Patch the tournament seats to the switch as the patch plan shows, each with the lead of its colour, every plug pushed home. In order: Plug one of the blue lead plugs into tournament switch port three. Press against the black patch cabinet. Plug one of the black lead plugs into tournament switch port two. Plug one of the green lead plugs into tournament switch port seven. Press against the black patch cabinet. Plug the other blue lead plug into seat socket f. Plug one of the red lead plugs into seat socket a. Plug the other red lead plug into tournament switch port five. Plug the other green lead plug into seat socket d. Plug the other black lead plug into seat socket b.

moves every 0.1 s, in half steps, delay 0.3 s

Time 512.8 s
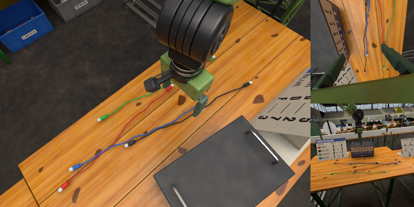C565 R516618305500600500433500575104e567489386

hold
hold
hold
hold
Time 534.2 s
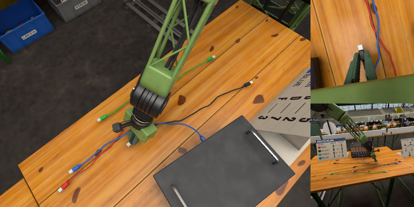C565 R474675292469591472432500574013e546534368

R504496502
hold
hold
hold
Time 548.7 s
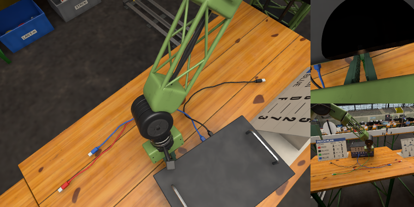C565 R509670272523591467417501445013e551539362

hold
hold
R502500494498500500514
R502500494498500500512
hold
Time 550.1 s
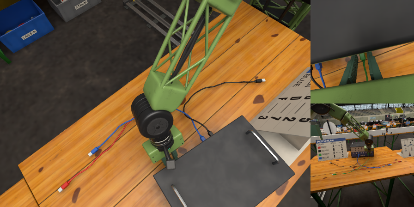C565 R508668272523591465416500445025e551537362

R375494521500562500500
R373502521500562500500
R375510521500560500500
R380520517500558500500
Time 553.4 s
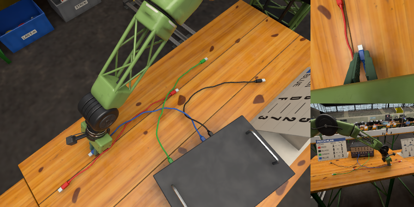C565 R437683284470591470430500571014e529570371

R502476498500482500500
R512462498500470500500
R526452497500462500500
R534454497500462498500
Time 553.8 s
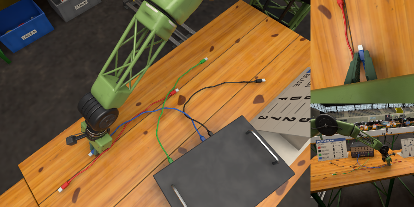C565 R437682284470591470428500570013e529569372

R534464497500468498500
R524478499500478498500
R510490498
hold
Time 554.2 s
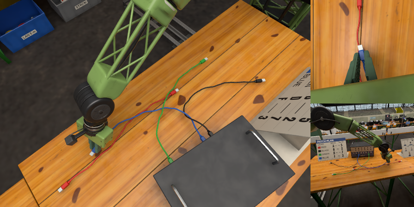C565 R442673283479591463413500549013e529560374

R500500500
hold
hold
hold
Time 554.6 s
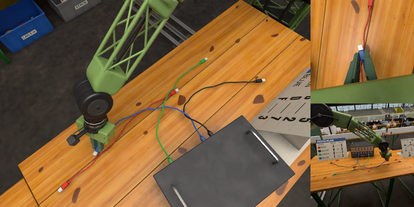C565 R445670283483591462409500541013e529557375

R520490498500488500500
R544476497500476502500
R568464496500464500500
R586462492502454498500
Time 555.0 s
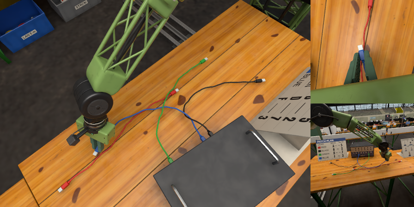C565 R445670283483591461409500541013e529556375

R596462490502450498500
R600462490500450500500
R598468490500448500500
R598474488500448498500
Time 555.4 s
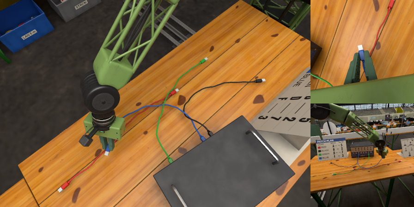C565 R458664282493591459401500516013e534545375

R596478482500450498500
R595482480502450498500
R583488474502456498500
R567494470500464498500
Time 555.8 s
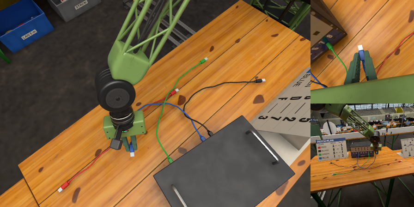C565 R479656280508591459402499478013e541533373

R541498473500478498500
R521500478
R510502488
R504500494
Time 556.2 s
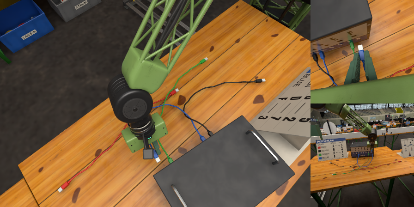C565 R497653274522591464415500448013e547532368

hold
R500500500
hold
hold
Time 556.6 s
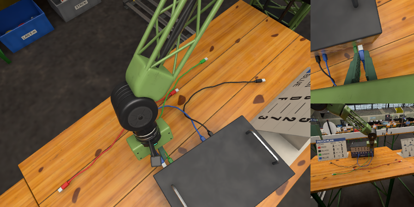C565 R500653271523591465416500445013e549533366

hold
R502502500
R504502498
R506502494
R508500490
R508500486
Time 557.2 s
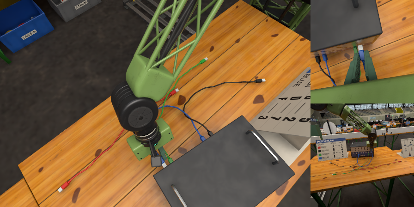C565 R501654271523591465416500445013e549533366

R510500484
R512500482
R512500484
R510500486498500500500
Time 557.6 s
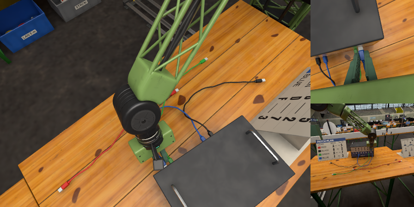C565 R502654269523591465416500445013e550534365

hold
R504500496
R502500500
R502500500
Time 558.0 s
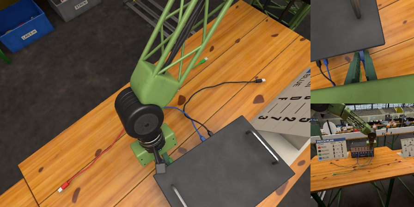C565 R503654267523591465416500445013e551534364

hold
hold
R504500498500500500515
R504500498500500500514
hold
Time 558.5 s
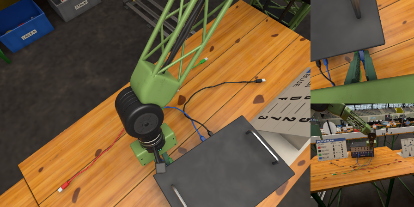C565 R503654267523591465416500445013e551534364

hold
R498492504500498498500
R494474512
R493464530500488500500
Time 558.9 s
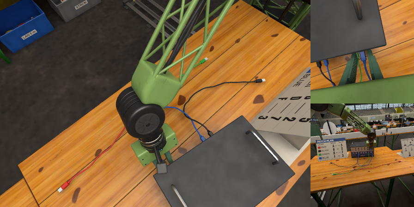C565 R503654267522591465416500445027e551534364

R501464558500470500500
R508474584500456500500
R513492608500450500500
R519506619500446500500
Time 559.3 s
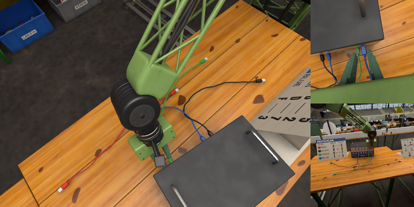C565 R502648272525591467421500439027e550530366

R523520623502444500500
R523530621502442500500
R523538621502442498500
R521544619502444498500
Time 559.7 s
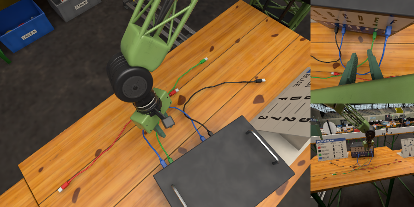C565 R505647295535591478449499414027e547521375

R523548615502444500500
R523554609502442500500
R517560604502442500500
R510562590502446500500
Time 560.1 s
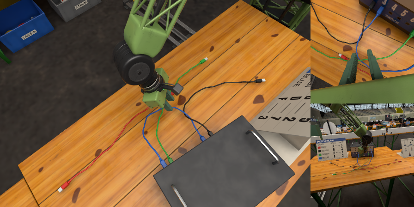C565 R510656321542591495489499401027e543517381

R508560566502450500500
R507554538502462500500
R504542514502478500500
R502524504502490502500
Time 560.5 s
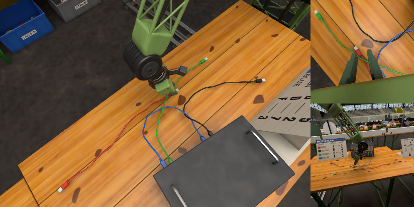C565 R514668342540591512530499405027e540519382

R502512500500496502500
hold
hold
hold
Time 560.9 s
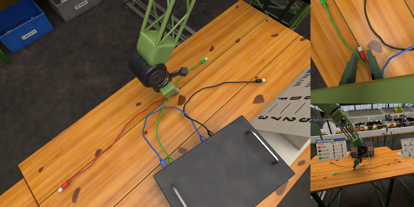C565 R515676344537591519544500410027e539525379

hold
R529504521
R555510539
R547516533
R524522517
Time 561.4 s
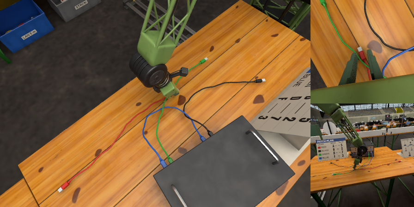C565 R516676345537591518544500410027e539525379

R508522506
R502514502
R496508496
R488504492
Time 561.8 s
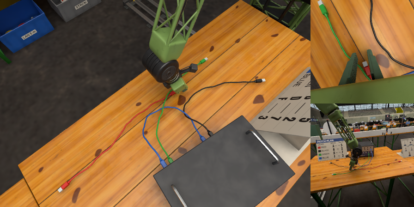C565 R524680351537591518544500410027e541522379

R480502486
R472502481
R471502479
R471500479
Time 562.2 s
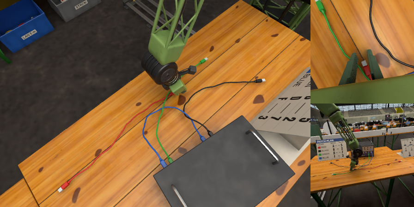C565 R522682350537591518544500410027e540525379

R476500483
R482504490
R492504496
hold
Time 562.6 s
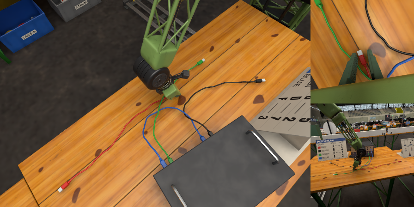C565 R516682345537591518544500410027e538528378

hold
R500498500500500500479
hold
hold
hold
